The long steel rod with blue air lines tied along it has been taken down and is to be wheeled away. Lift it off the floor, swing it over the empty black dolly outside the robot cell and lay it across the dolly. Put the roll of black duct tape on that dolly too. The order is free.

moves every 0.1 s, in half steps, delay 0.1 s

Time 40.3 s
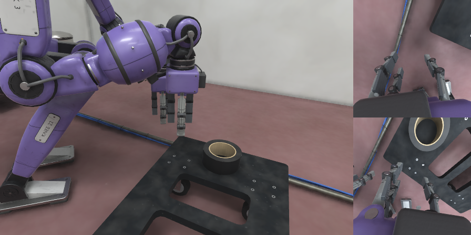C526 R505569387501600504499504400062e427530359 L485587437501600499510499400070e430517501

R577516576503524499500e582502531 L436534577502536501500e454462570
R577526576503524499500e578498536 L439536576500536500500
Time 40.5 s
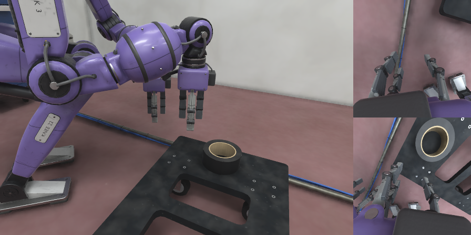C526 R515570399502600504487504401062e442531365 L476592448500600499492499400070e422511513

R576536574505524498500e574494531 L440540572499536502500
R571546570505524498500e564490534 L447546566500534500500
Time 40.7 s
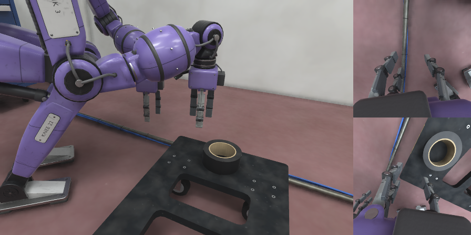C526 R524574407502600505478505403062e450530369 L469596456500600499478499402070e417507519

R567558562504524499500 L453548555500530500500
R561574556504524499500 L465546538500526500500
